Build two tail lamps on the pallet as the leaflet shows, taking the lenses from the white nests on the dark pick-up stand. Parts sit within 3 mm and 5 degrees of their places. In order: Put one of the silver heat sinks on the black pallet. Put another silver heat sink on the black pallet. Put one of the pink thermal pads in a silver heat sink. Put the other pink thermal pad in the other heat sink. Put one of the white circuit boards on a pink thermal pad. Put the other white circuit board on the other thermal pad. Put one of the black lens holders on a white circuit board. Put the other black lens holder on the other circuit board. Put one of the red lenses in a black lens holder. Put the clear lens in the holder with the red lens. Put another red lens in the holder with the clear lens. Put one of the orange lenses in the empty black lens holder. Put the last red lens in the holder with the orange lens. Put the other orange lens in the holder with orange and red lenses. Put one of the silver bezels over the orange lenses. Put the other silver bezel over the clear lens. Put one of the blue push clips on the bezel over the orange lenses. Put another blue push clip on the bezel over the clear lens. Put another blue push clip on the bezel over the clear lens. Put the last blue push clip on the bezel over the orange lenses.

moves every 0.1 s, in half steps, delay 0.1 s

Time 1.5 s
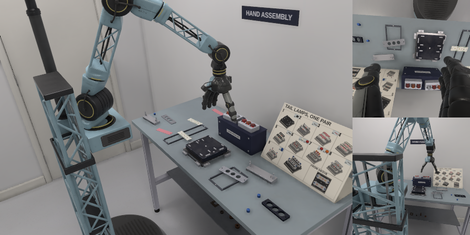C526 R533653570499600500448499586152t500408676i530590678m500590678r470590678e440516555

hold
B500500496
B500500486
B500500472
R500500496 B500500459
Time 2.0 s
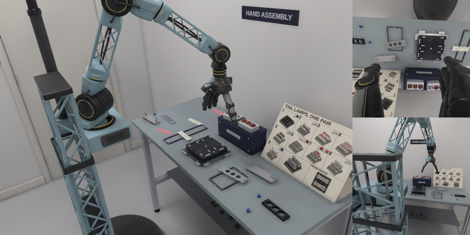C526 R533653566499600500451500587152t500408676i530590678m500590678r470590678e440516554

B500500449
B500500440
R500500498 B500500433
B500500430
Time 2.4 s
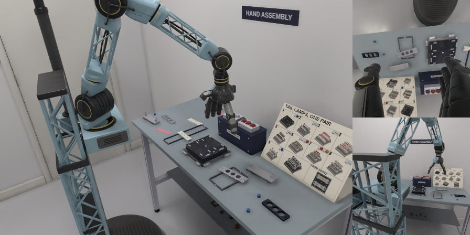C526 R532653544499600500463500593152t500408676i530590678m500590678r470590678e437516544

B500500430
B500500433
B500500439
B500500448
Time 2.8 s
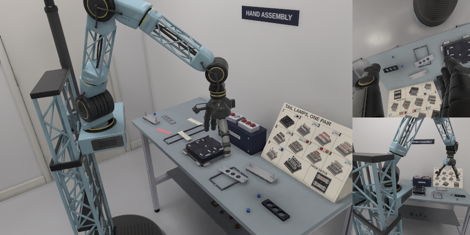C526 R523653508499600501485499599152t500408676i530590678m500590678r470590678e432516531

B500500459
B500500471
R501500504 B500500485
R502500506 B505500496
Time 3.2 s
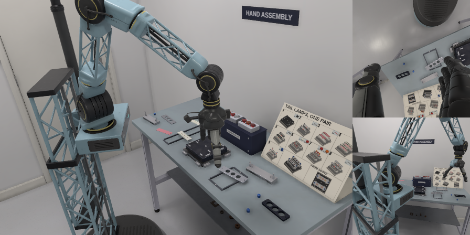C526 R516653492499600501496499600152t500408676i530590678m500590678r470590678e427516524

B517500500
B527500500
B527500501
B516500501
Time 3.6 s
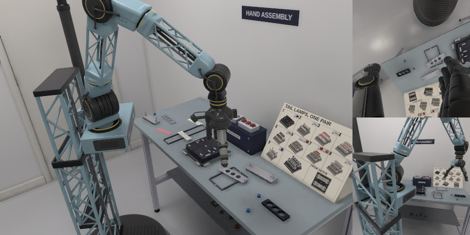C526 R524653493499600501497499600152t500408676i530590678m500590678r470590678e433516524

hold
hold
hold
hold
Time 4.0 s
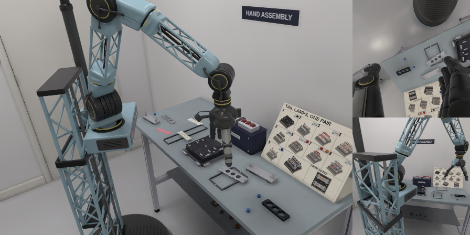C526 R526653493499600501497499600152t500408676i530590678m500590678r470590678e437516524

hold
hold
hold
E501500
E514500
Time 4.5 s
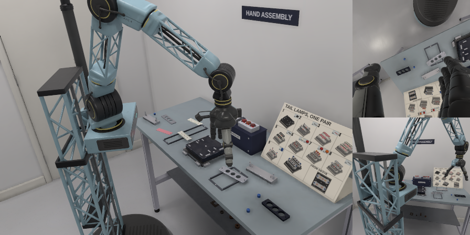C526 R526653493499600501496499600152t500408676i530590678m500590678r470590678e437516524

E541500
E571500
E590500
E588500
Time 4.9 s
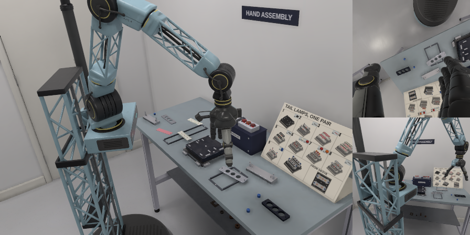C526 R526653493499600501496499600152t500408676i530590678m500590678r470590678e437516524

E564500
hold
hold
hold
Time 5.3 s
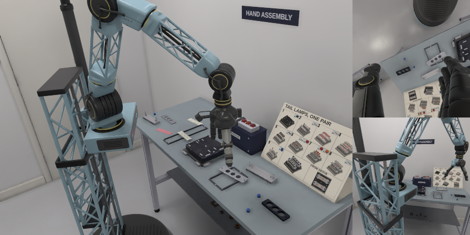C526 R526653493499600501496499600152t500408676i530590678m500590678r470590678e437516524

hold
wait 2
R504504504500502500500
R508510508500506500500t500504500i500496500m500496500r500496500
R517518517500510500500t500507500i500493500m500493500r500493500
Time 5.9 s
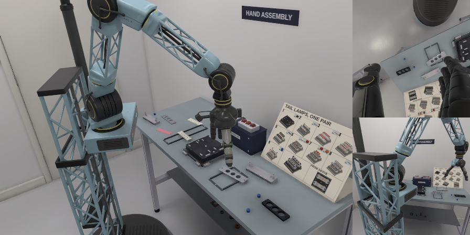C526 R526653493499600501497499600152t500408676i530590678m500590678r470590678e438516524

R525528523500514500500t500510500i500490500m500490500r500490500
R532536530500518500500t500510499i500490499m500490499r500490499
R536540534500520500500t500509499i500490499m500490499r500490499
R538542538500522498500t500507500i500490500m500490500r500490500
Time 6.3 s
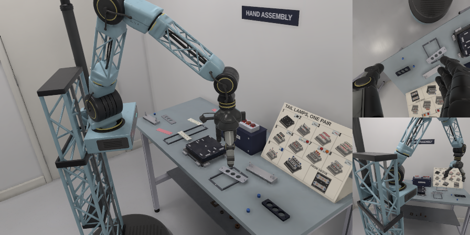C526 R532659498499600501507499600137t500418676i530579678m500579678r470579678e443519524

R538542538500522498500t500506500i500490500m500490500r500490500
R536542538500522500500t500507500i500489500m500489500r500489500
R538542538500522500500t500507500i500489500m500489500r500489500
R538542538500522498500t500508499i500489500m500489500r500489500
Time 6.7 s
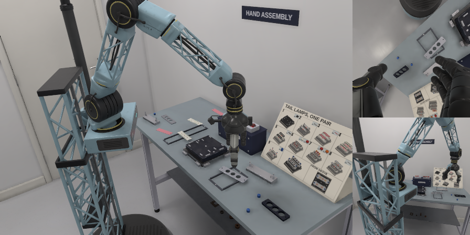C526 R540668506499600501524499597116t500426676i530566678m500566678r470566678e453523524

R538542536500522498500t500508499i500489500m500489500r500489500
R536542538500522498500t500509500i500488500m500488500r500488500
R536542538500522500500t500509500i500488500m500488500r500488500
R538542538500522500500t500510500i500489500m500489500r500489500
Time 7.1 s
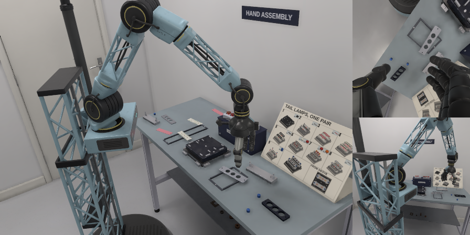C526 R548677514500600501540499592094t500435676i530552678m500552678r470552678e464528526

R538542538500522498500t500511500i500495500m500495500r500495500
R536542536498522498500t500511500i500496500m500496500r500496500
R536542536498520500500t500510500
R538542538500520500500t500500499i500499500m500499500r500499500
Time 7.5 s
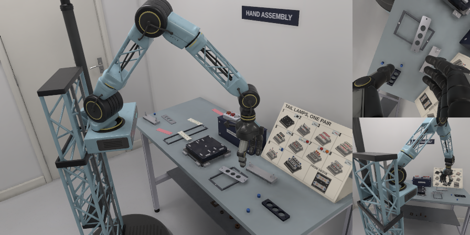C526 R555687522500600500555500583073t500447676i530543678m500543678r470543678e474534530

R538542538500522498500t500506500i500495500m500495500r500495500
R538542536500522498500t500501500i500499500m500499500r500499500
R536542538500522498500t500505500
R534542534500520498500t500505500i500499500m500499500r500499500
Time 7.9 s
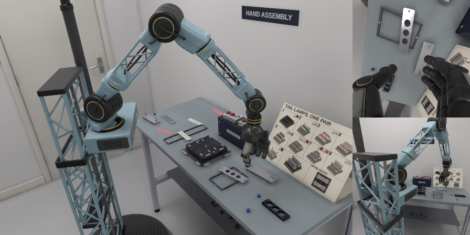C526 R563696531499600500568500573064t500452676i530540678m500540678r470540678e485542535

R530540532500518500500t500513498i500494499m500494499r500494499
R525538523500514500500t500502500i500501500m500501500r500501500
R517536517500510498500
R508530508
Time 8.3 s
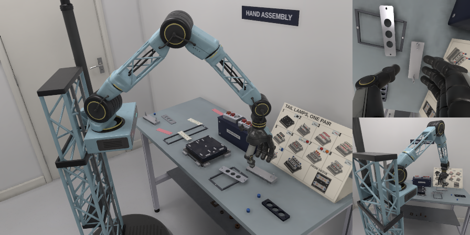C526 R570705537499600500577501563054t500460675i530537678m500537678r470537678e493549540

R502524502
R500516500500500500500
R500510500
hold
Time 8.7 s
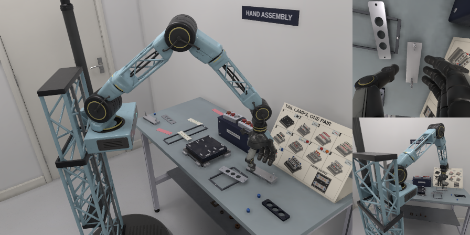C526 R571710538500600500579500562061t500457676i530541678m500541678r470541678e496552540

hold
hold
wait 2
R502506498
R506514496500502500500
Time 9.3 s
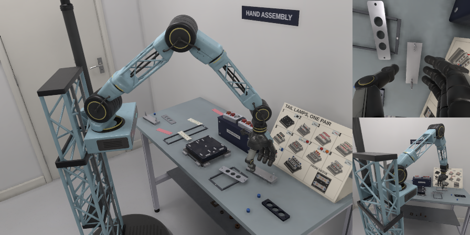C526 R571711538500600500579500562061t500456676i530541678m500541678r470541678e496553540

R512522495
R514526495500502500500
R510528497
R504528498
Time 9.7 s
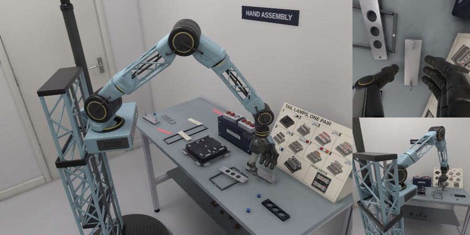C526 R574716537499600500580500561061t500456676i530541678m500541678r470541678e499557540

R502526500
R500524500
R500516500
R500508500
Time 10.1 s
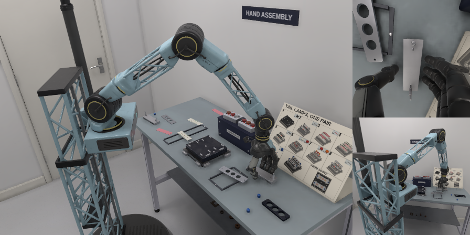C526 R574721537499600500580500561061t500456676i530541678m500541678r470541678e502561539

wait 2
Rt500502500i500498500m500498500r500498500
Rt500505500i500495500m500495500r500495500
Rt500508500i500491500m500491500r500492500
R500502500t500511500i500489500m500489500r500489500
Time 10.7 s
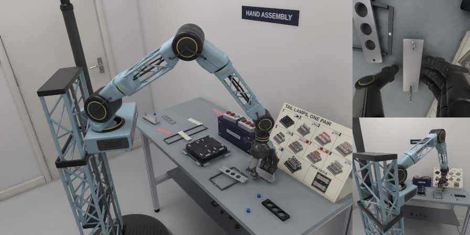C526 R574722537500600500580500561058t500458676i530540678m500539678r470539678e502561539

Rt500503500i500499500m500499500r500498500
Rt500510498i500496499m500496499r500495499
Rt500518495i500491498m500491498r500491498
Rt500520495i500489498m500489498r500489498
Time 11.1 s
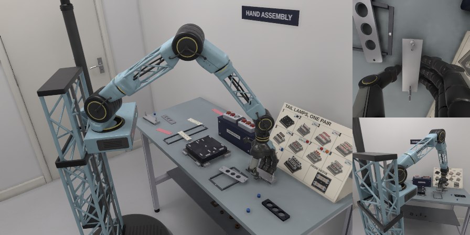C526 R574722537500600500580500561044t500465676i530533678m500533678r470532678e502561540

Rt500518495i500490498m500490498r500490498
R500498500i500490498m500490498r500490498
R500494500
R500484500
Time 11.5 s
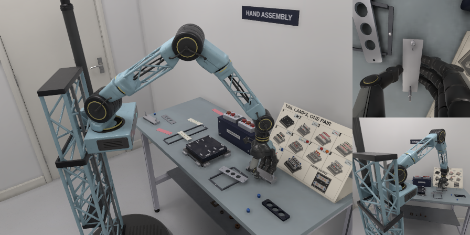C526 R574722537500600500580500561038t500468675i530530678m500530678r470530678e502561539

R500470500
R500458500
R498454500
R498464500
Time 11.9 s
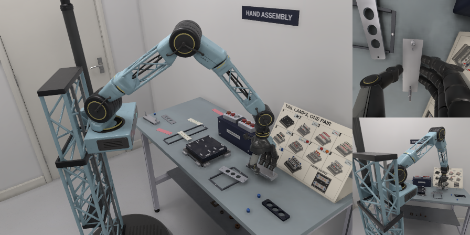C526 R574716537500600500580500561038t500468675i530530678m500530678r470530678e500558540

R500476500
R500488500
hold
hold
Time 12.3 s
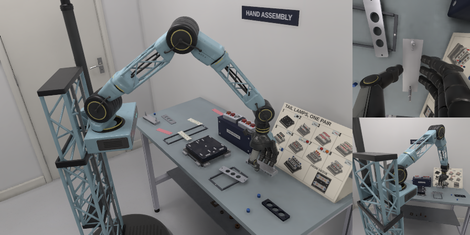C526 R574711537500600500580500561038t500468675i530530678m500530678r470530678e497554540

hold
R494494508498502500500
R485490517
R472482537
R459480554500502500500
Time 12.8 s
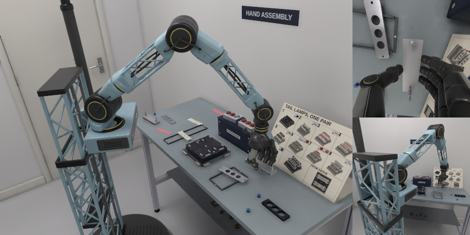C526 R573710538500600500580500560038t500468675i530530678m500530678r470530678e496553542

R446480569500504500500
R438482581
R433484585500504500500
R431488585
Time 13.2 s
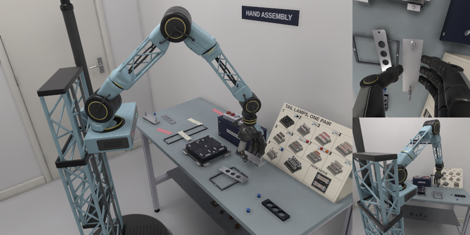C526 R563706550500600499581500558038t500468675i530530678m500530678r470530678e491544550

R431490585502504502500
R433490587502504502500
R433488587
R431488587500502502500
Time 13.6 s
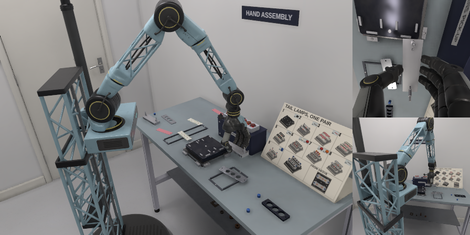C526 R547704571500600500583500556038t500468675i530530678m500530678r470530678e484536562

R431490587500504500500
R435492585500504500500
R442498573502504502500
R453506560
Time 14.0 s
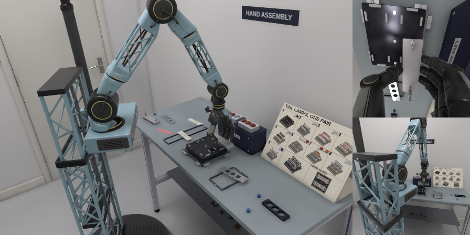C526 R532702589501600499584500554038t500468675i530530678m500530678r470530678e477531575

R468516540
R481522525
R491520512500500500500
R498514502
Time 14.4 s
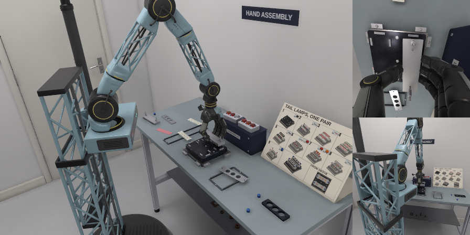C526 R524705598500600500585500553038t500468675i530530678m500530678r470530678e476531581

hold
hold
hold
hold
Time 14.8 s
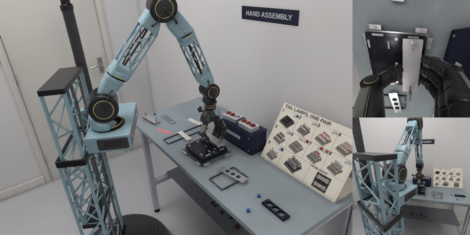C526 R524707599500600500585500553038t500468675i530530678m500530678r470530678e478532582

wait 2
R500500500500502500500
R500502502500504500500
R500508502
R500512500
R500512500
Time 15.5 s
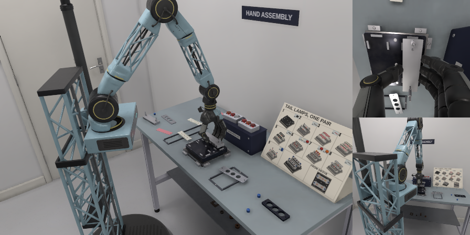C526 R524708599500600500586500551038t500468675i530530678m500530678r470530678e478532583

R500508500
R500506500
R500506500
hold
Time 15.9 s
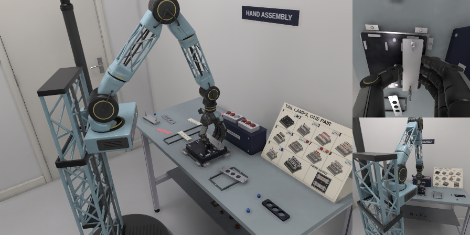C526 R524710599500600500586500551038t500468675i530530678m500530678r470530678e480534583

hold
hold
hold
R500502500t500509498i500495499m500495499r500495499
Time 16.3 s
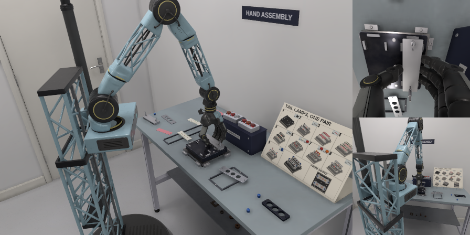C526 R524710599500600500586500551038t500468675i530530678m500530678r470530678e480534583

Rt500499500i500499500m500499500r500499500
Ri500501500m500501500r500501500
Ri500501500r500501500
R498502500t500500499i500502500m500501500r500501500
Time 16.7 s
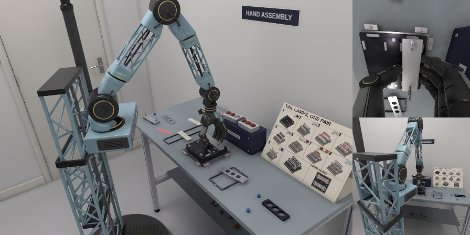C526 R524710599500600500586500551042t500466675i530531678m500531678r470531678e480534583

Rt500499500m500502500r500502500
Rt500498500i500503500m500503500r500503500
Rt500498500i500504500m500503500r500504500
Rt500498500m500503500
Rt500498500i500503500
Rt500498500m500502500
hold
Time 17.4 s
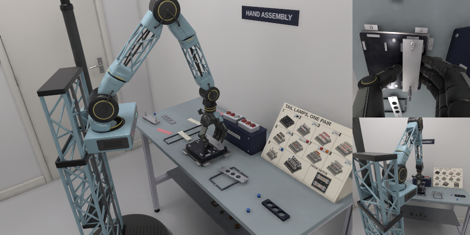C526 R523710599500600500586500551046t500464675i530535678m500534678r470535678e480534583

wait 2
R500492500t500494500i500505500m500506500r500507500
R500478500t500490500i500509500m500509500r500510500
R498456502t500494501i500506500m500506500r500506500
R494440506i500502500m500502500r500502500
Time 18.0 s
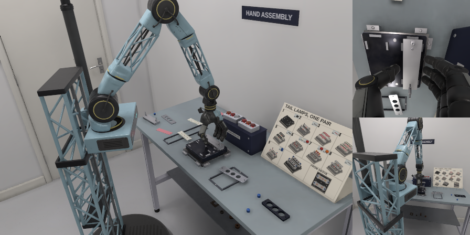C526 R523707599500600500586500551061t500457675i530541678m500541678r470542678e479533583

R481440519r500499500
R466450538
R449470559500498502500
R438486575
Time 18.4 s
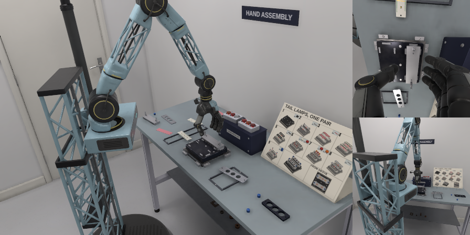C526 R518695605501600500586500551063t500456676i530542678m500542678r470542678e468525583

R430498582500496500500
R427502586
R425504588
R427506586502498502500
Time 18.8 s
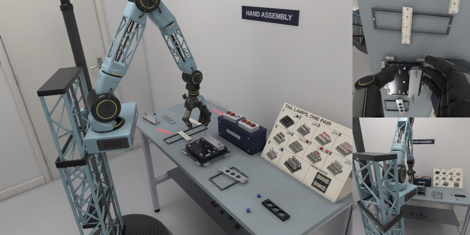C526 R503695622501600500585500553063t500456676i530542678m500542678r470542678e460522593

R427508586502496502500
R427510586
R425510586500498500500
R425510586500496500500
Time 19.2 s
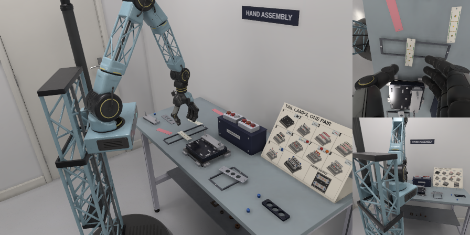C526 R487697641500600500584500554063t500456676i530542678m500542678r470542678e453522605

R425508586
R425508586502498502500
R425510586502498502500
R427510586502496500500
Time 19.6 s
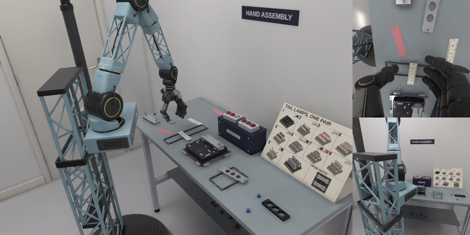C526 R472699657500600500583500556063t500456676i530542678m500542678r470542678e444524618

R425508584
R425508586500498500500
R425510584500498502500
R427510586502496502500
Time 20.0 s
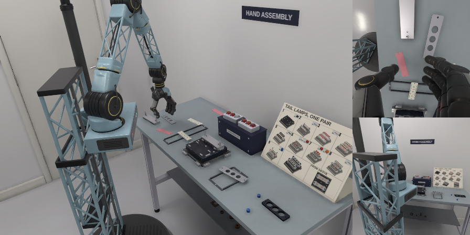C526 R454701678500600499582500558063t500456676i530542678m500542678r470542678e434527630

R428508584502496500500
R427508584
R434514577502498500500
R445520563
